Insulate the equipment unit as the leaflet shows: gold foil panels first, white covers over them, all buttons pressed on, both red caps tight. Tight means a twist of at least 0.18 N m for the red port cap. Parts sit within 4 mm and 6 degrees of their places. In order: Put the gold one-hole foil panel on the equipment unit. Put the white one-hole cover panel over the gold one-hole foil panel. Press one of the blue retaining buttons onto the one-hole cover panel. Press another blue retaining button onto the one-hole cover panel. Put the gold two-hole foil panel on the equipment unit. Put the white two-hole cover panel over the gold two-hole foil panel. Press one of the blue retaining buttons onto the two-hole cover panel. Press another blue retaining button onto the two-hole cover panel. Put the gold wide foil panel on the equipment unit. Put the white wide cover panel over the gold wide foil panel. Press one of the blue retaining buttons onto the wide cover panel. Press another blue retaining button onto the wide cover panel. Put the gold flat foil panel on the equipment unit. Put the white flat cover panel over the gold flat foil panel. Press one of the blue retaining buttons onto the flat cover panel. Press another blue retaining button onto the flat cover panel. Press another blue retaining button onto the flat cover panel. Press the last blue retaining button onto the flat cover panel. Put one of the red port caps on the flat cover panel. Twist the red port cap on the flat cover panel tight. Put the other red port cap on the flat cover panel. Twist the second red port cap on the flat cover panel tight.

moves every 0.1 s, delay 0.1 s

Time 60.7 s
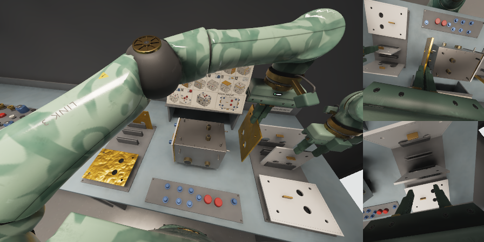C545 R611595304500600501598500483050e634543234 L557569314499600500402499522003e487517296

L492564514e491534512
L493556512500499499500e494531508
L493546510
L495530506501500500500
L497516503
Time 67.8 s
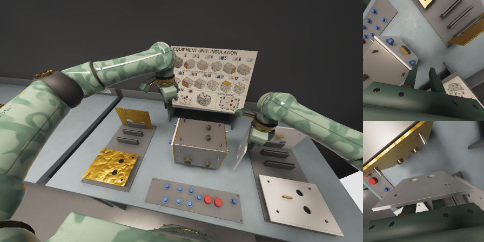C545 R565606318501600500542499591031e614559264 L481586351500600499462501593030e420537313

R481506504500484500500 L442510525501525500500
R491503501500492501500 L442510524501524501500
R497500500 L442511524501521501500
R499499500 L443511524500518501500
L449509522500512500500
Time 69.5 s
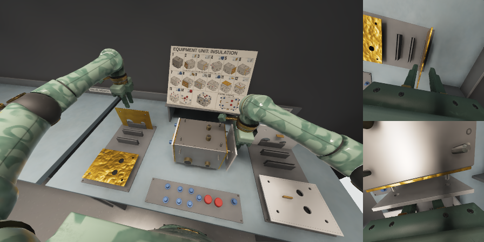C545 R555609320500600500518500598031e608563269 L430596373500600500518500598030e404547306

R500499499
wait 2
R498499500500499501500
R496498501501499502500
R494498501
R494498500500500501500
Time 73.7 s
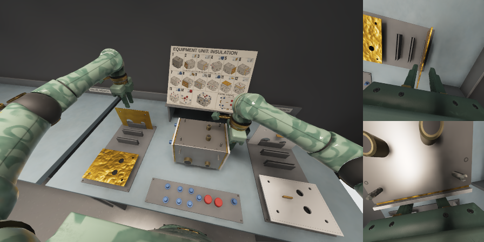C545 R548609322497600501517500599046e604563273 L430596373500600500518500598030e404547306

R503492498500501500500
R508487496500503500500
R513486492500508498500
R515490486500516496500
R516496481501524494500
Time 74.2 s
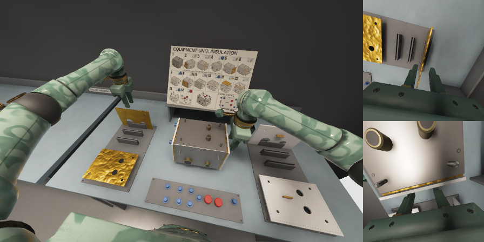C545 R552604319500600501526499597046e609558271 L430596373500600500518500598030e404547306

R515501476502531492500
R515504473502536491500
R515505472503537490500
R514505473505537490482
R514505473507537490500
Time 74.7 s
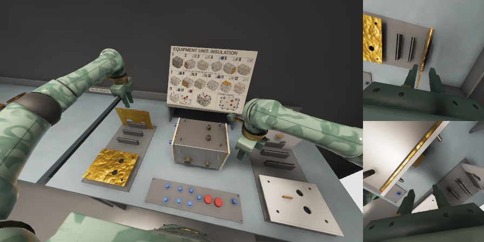C545 R561605306516599502576486564041e615550267 L430596373500600500518500598030e404547306

R514505472508536490500
R512506472509536490500
R508508473510536490500
R504511474512535490500
R501513475513534490500
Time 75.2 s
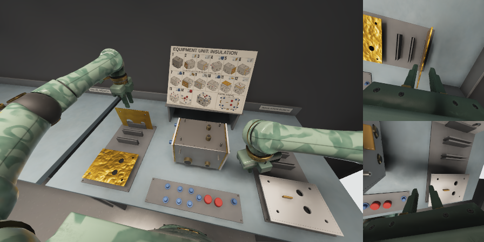C545 R567609292535594501594465498028e615544269 L430596373500600500518500598030e404547306

R500514474514534490500
R497514475516534490500
R494514478518533490500
R489513482519532490500
R484513487520532491500e455500528
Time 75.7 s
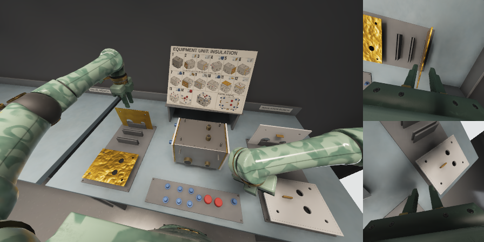C545 R566616280551586502569460440028e605541278 L430596373500600500518500598030e404547306

R480513491521531491500e448501527
R478513492522530490500e444503524
R478512494522528491500e444503518
R480511495519524492500
R486508496515518494500
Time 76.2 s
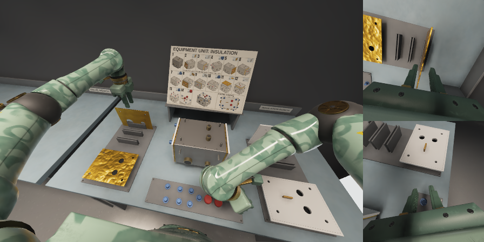C545 R556624275566575501518485403028e577542291 L430596373500600500518500598030e404547306

R492504497509510497500
R496502498504504499500
hold
hold
hold
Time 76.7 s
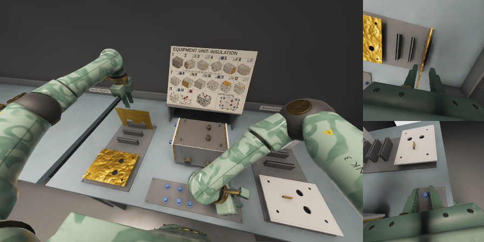C545 R552626274571570500500500400028e566542293 L430596373500600500518500598030e404547306

R501504500
R503510500501500500500
R503517500
R502520501
R502516501
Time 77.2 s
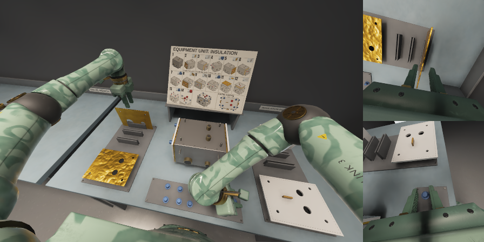C545 R553633274571570501500501400028e566548292 L430596373500600500518500598030e404547306

R501509500
R500504499
hold
hold
R500499500500500499472
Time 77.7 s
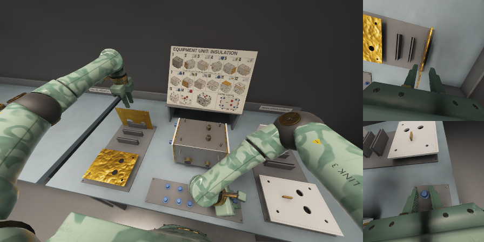C545 R553636274571570501500501400028e566550292 L430596373500600500518500598030e404547306

hold
hold
hold
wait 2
R500496499e503499500
R501490500501500501500
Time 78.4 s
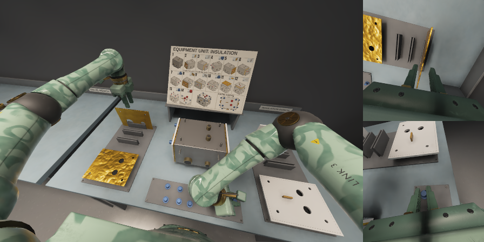C545 R553635274572570501500501400015e566550292 L430596373500600500518500598030e404547306

R506482502501500505500
R513477504502500511500
R523477508503501519500
R531479513504502526500
R528482520505502531500
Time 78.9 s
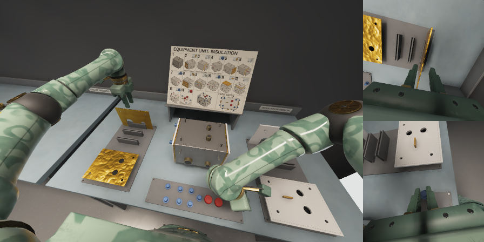C545 R562624278550587503498505400015e597538284 L430596373500600500518500598030e405547306

R521484528505502533500
R511483538505502534500
R502482548505502536500
R495482555504502537500
R490482558503503538500
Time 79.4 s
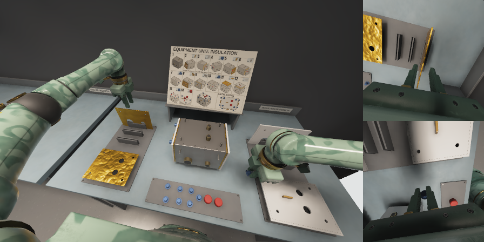C545 R566615300488599509490507401015e628539252 L430596374500600500518500598030e404547306

R487482559503503537500
R486482558502503536500
R486483553502502531500
R488486545501502524500
R492491531500502515500
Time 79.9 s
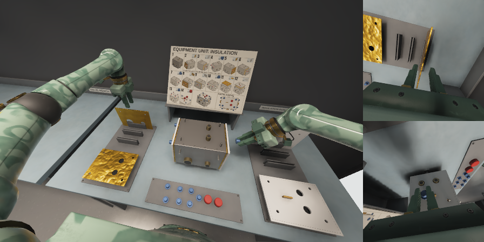C545 R560606326438578512484502401015e626545254 L430596373500600500518500598030e404547306

R495495517500501508500
R496498507
hold
hold
hold
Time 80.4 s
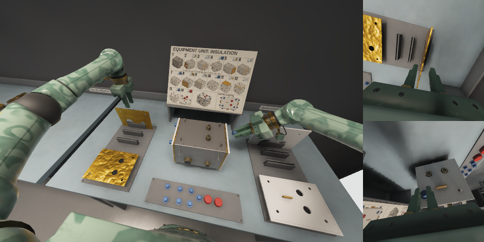C545 R558604333430571513483500402015e622549259 L430596373500600500518500598030e404547306

hold
R500500499
hold
R499500500
R499500500
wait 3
R498499499
R496498500
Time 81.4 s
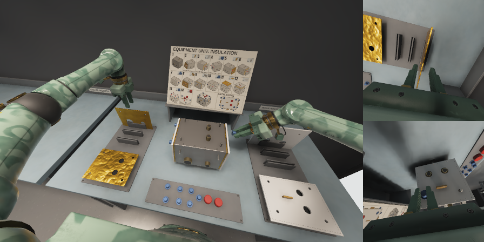C545 R558604333430571512483500402015e622550259 L430596373500600500518500598030e404547306

R495498500
R494498500
R494498500
R494498500
R494499500
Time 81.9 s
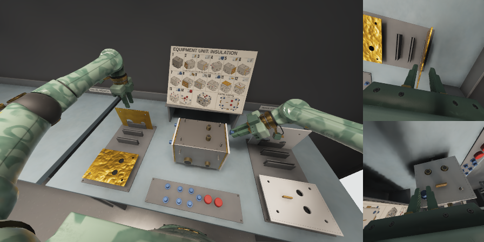C545 R555603333430571512483500402015e621549260 L430596373500600500518500598030e404547306

R494500501e498496504
R494500501
R494499501
R494499500
R495499500
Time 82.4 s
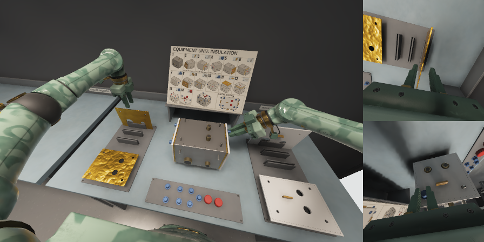C545 R552603334431571512483500402015e620548262 L430596373500600500518500598030e404547306

R494499500
R494499501
R493499501
R491499501
R490499501
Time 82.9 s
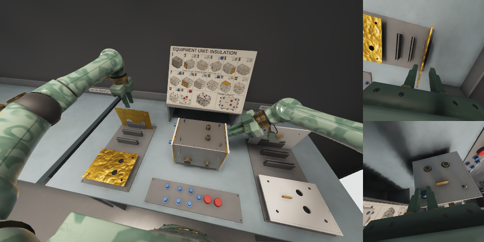C545 R550603334431571512482500402015e619548263 L430595374500600500518500598030e404547306

R489499501
hold
R498499500500500500500 B500500500
hold
hold
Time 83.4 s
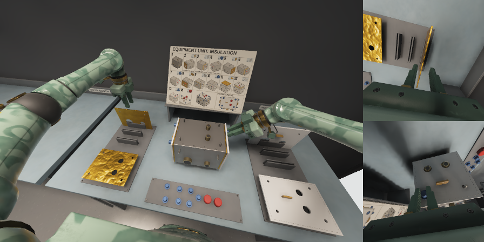C545 R550603334432572512482500402015e619548263 L430596373500600500518500598030e404547306

R497499500500500501500
hold
hold
R499499500500500500500
hold
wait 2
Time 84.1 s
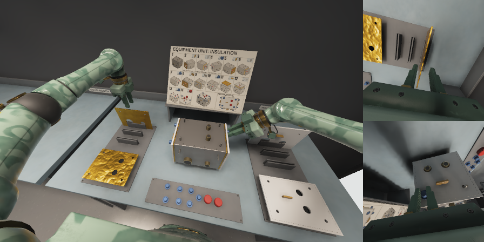C545 R550603334431572512482500402015e619548263 L430596373500600500518500598030e404547306

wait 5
R500499499500500500513
hold
hold
hold
R500500500
R499500500500500501500
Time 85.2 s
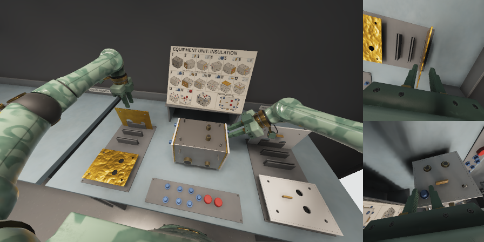C545 R550603334431572512482500402028e619548263 L430596373500600500518500598030e404547306

R501499499
R507498498
R513492495
R517482492
R514473486500500496500
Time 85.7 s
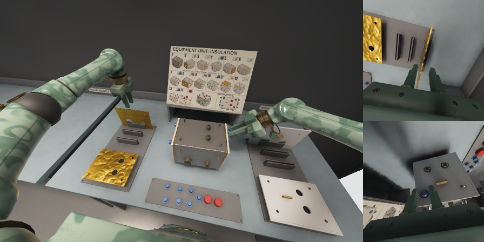C545 R554601333431571512482500402028e622547259 L430596373500600500518500598030e404547306

R505469476500499490500
R494473465500499483500
R484483454499498477500
R477490447499498473500e496462505
R475493444499498470500
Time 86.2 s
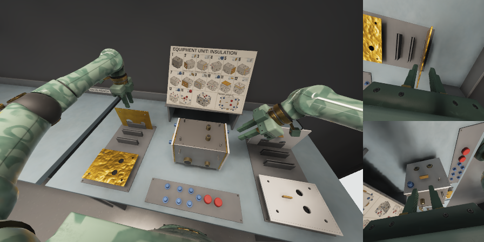C545 R552589315454588512484505401028e626531255 L430596374500600500518500598030e404547306

R475496446498498470500
R475502450497497470500
R475513459497497469500
R473528469496498469500
R471538477496498469500
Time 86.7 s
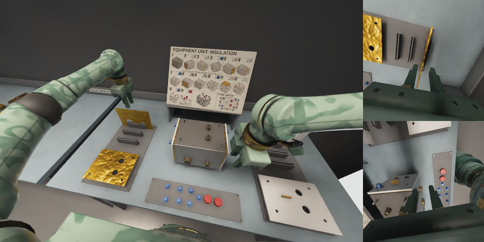C545 R541591292502600509491509401028e608515273 L430596374500600500518500598030e404547306

R471543482496497470500
R471545483495498471500
R470546483495498472500e400544513
R471542485496498476500e423561502
R474536487497498481500e448563495
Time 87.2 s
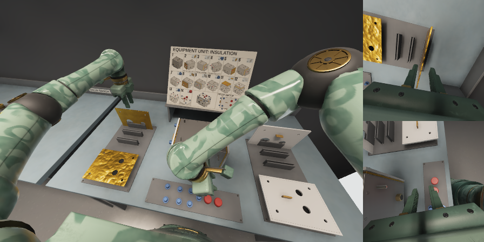C545 R524616281559581501499503400028e544529292 L431596373500600500518500598030e405547306

R481526490498499488500e469551492
R489516493499499495500e489533495
R496507497500499498500e499517498
Re500506499
R500500500
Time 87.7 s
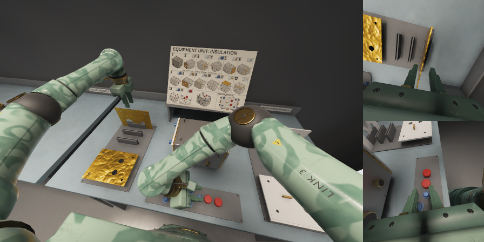C545 R516625277571570500500500400028e535544290 L430595373500600500518500598030e404547306

R500500499500500501500
hold
hold
hold
R501505500
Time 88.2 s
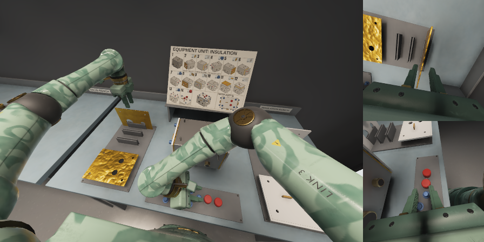C545 R516626277571571500500500400028e535545290 L430596374500600500518500598030e404547306

R503511499500500499500e504515499
R504517499501500499500e507525498
R504521499e508528496
R503517499e506523496
R502511499e505516497
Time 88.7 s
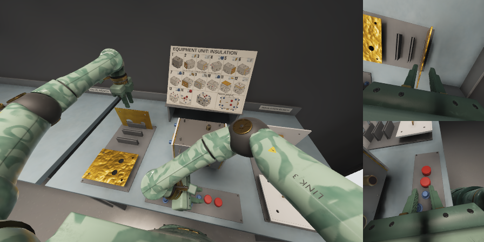C545 R518634277571570501500501400028e538556288 L430596373500600500518500598030e404547306

R500505499e504511498
Re503507499
R500500499500500500500
hold
hold
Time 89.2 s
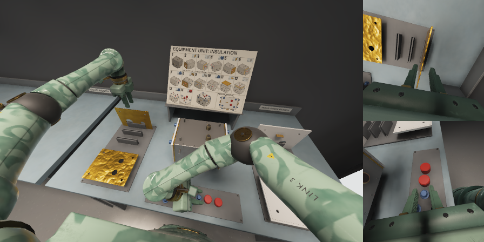C545 R518635277571570501500501400028e540559288 L430595373500600500518500598030e404547306

R500499500500500500472
hold
hold
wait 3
R500496499
R501490500e505497502
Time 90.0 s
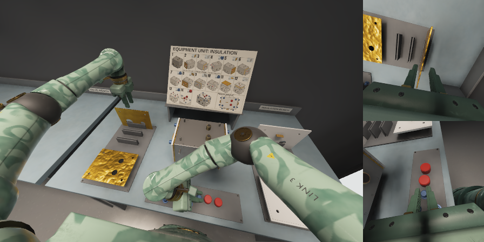C545 R518635277571570501500501400015e540558288 L430595373500600500518500598030e404547306

R507480501501500502500e516491506
R514471504501500505500e528480511
R524468508502501512500e552476512
R533468510503502521500e580481506
R537471511504502529500e604494490
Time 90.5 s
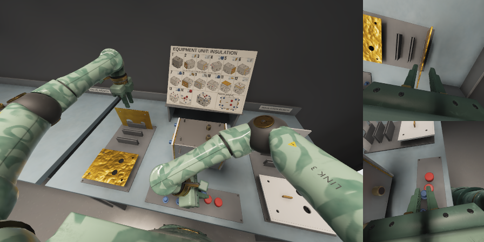C545 R526622279561580503499504400015e564550292 L431596373500600500518500598030e405547306

R536475512505502534500e615511467
R536480513505502536500
R537485514505503536500
R539490516504503536500
R538494519504502536500
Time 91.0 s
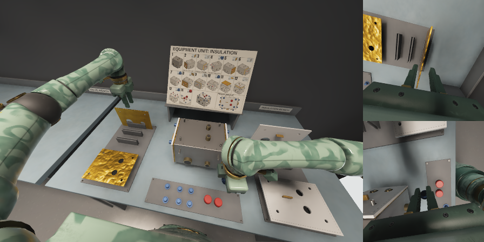C545 R544611286500600507491507401015e618559259 L430595373500600500518500598030e404547306

R529493527504502536500
R518489535503502537500
R506487538502502534500
R499487537502503528500
R497490526501502519500
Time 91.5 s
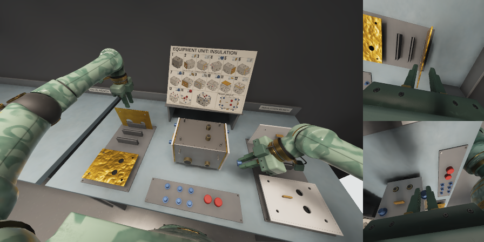C545 R554606303441580511484502401015e629561237 L430595373500600500518500598030e404547306

R498494514501501510500
R498498505501501504500
hold
R500500500
hold
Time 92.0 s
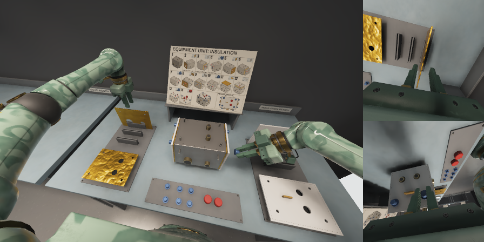C545 R553604308431571513482500402015e628562238 L430595373500600500518500598030e404547306

hold
R498499500
R496499500
R495499501499500500500
R495499501
R495499501
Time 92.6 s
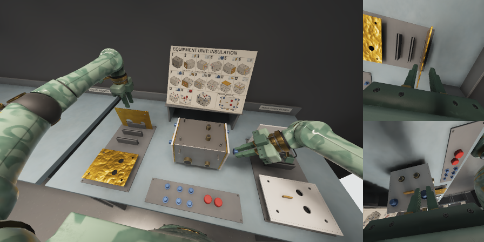C545 R552603309431571512482500402015e628563239 L430595373500600500518500598030e404547306

R494499500
R494499500
R494500501
R494500501
R494500500
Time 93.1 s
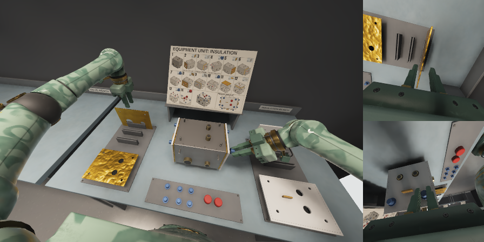C545 R548603309431571512482499402015e626564241 L430595373500600500518500598030e404547306

R494500500
R493499501
R494499501
R495499501
R494499501
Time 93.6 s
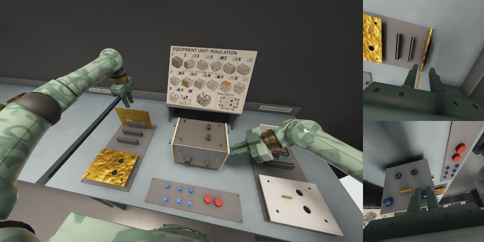C545 R546603310431571512482499402015e625564243 L430595373500600500518500598030e404547306

R492499502
R491499502
R489499503
hold
R498499501
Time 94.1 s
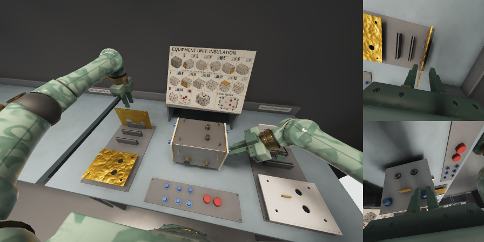C545 R544603310432572512482499402015e624565244 L430595374500600500518500598030e403547306

hold
hold
hold
hold
hold
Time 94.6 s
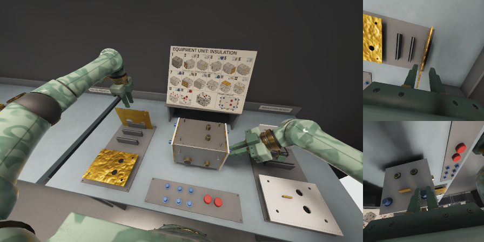C545 R545603310431572512483499402015e625565243 L430595373500600500518500598030e404547306

R499500500500500500500
hold
hold
hold
R500500500
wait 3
R500500500500500500513 L501504500
L501509500
R500499500 L500516499500500501500
R501499500500500501500 L500521499
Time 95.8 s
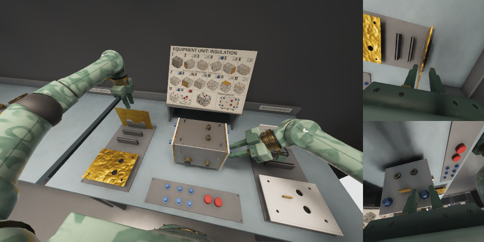C545 R546603309431572511483499402028e625565243 L431598373500600500517500598030e405549306

R506499499 L500521499
R512499498 L500516500
R513499497 L500510499
R511500497 L500504499
R506500498
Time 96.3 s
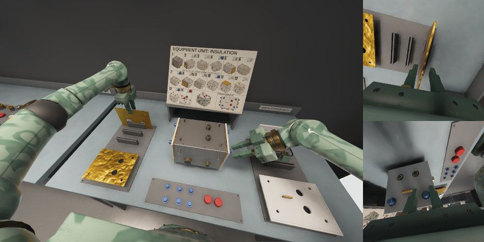C545 R550603309431571512483499402028e627563240 L431607373499600500518500598030e405552305

L500500500
hold
hold
L500500499500500500470
hold
hold
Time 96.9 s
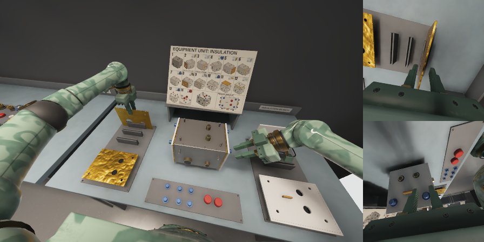C545 R551603309431571511483499402028e627563240 L431607373499600500518500598022e405553305

L500499500
hold
hold
R507499502503497497500 L500495500
R516498506507492494500 L500488500
R529497511511485489500 L500474500
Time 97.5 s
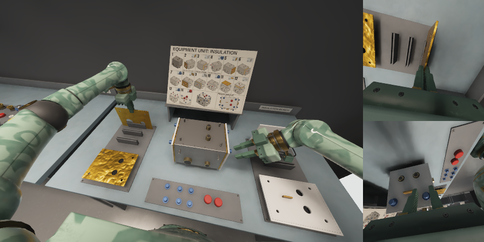C545 R552603309432572511485501401028e627563240 L431607373499600499518501598003e406552305

R539496515514478484500 L500460499
R545495518515474481500 L502451495
R548494518515472480522 L506448488
R550494518513470480500 L514453475
R550494519511469480500 L520461462
